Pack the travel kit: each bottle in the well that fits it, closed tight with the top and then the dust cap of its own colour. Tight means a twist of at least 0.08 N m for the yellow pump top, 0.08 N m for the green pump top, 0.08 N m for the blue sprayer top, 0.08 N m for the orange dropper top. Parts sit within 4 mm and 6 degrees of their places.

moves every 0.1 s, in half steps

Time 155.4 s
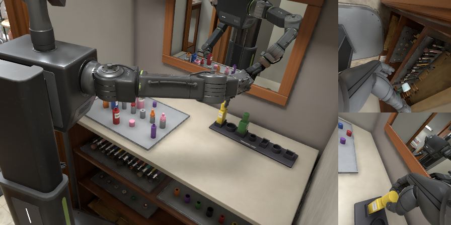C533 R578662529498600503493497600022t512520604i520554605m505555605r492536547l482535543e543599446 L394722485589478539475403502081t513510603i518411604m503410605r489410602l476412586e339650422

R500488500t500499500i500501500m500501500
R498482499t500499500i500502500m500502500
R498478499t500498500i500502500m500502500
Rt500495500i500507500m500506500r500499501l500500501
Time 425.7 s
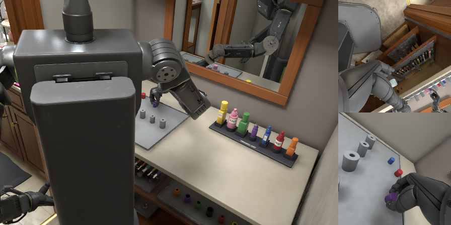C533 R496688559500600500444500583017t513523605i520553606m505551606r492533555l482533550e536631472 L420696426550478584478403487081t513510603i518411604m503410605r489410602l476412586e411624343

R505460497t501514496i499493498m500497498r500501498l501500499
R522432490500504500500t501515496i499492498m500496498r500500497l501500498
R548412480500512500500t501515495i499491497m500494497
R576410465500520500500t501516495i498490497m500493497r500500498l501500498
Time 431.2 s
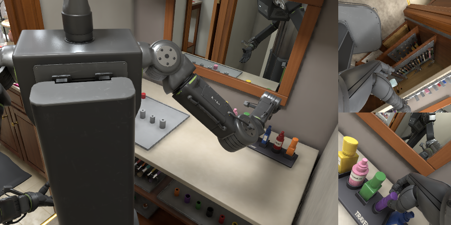C533 R611669504496600509544494590013t511526604i520551605m505551605r492536547l482535543e563620418 L420696425550478583478403487081t513510603i518411604m503410605r489410602l476412586e411624343

hold
hold
hold
R500504500t503516495i499491497m500494498
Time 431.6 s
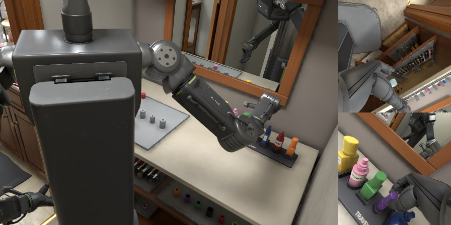C533 R611669504496600509544494590013t511526604i520551605m505551604r492536547l482535543e563620418 L420696425550478583478403487081t513510603i518411604m503410605r489410602l476412586e411624343

R500498500t501505498i500497499m500498499
R500492500t500499500i500501500m500501500
R497484501t500499500i499501500
R495464503t500499500i499502500m500502500
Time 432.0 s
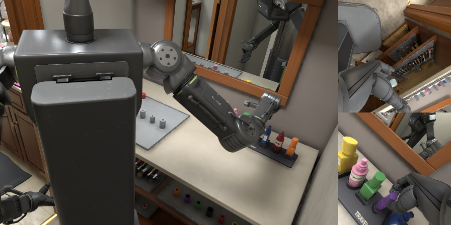C533 R611668504496600508544494590017t511523604i520553605m505553605r492536547l482535543e563620418 L420696426550478584478403487081t513510603i518411604m503410605r489410602l476412586e411624343

R491440503t500498500i500502500m500503500
R475412511500496500500t500495500i500506500m500506500r500499501l500500501e517470486
R455400523500492500500t501492500i500510500m500509501r500499504l500499503e520468490
R425412539498486499500r500499503l500499502
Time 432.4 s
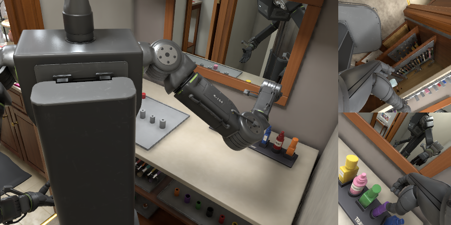C533 R607654506496600508542494591031t512517604i520561605m505561605r492535550l482534545e565616416 L420696426550478584478403487081t513510603i518411604m503410605r489410602l476412586e411624343

R400438552499482497500r500499506l501499504
R378472562499478497500m500502500r500499504l500500503
R365496568498478499500r500499504
R360516565498476499500r500500502l500500501
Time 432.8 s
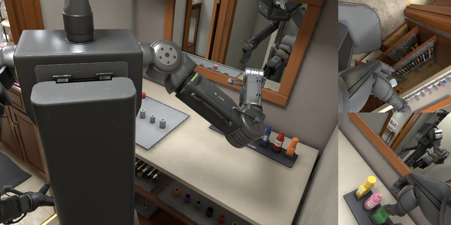C533 R589650516497600507531495595036t512515604i520563605m505563605r492533555l482534548e566615418 L420696426550478584478403487081t513510603i518411604m503410605r489410602l476412586e411624343

R359524560498476499500l500500501
R363528561498476499500l501499502
R366528565498478499500
R368528567498478499500
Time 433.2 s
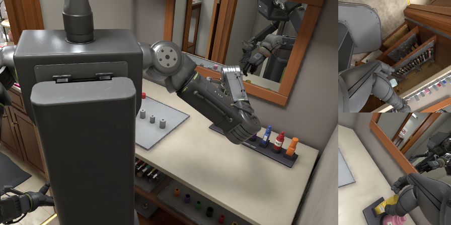C533 R567654526497600505519496598036t512515604i520563605m505564605r492534556l482533550e566618425 L420696426550478584478403487081t513510603i518411604m503410605r489410602l476412586e411624343

R366530567498478499500
R362530565498476499500
R362530565501476498500
R364528564501478498500
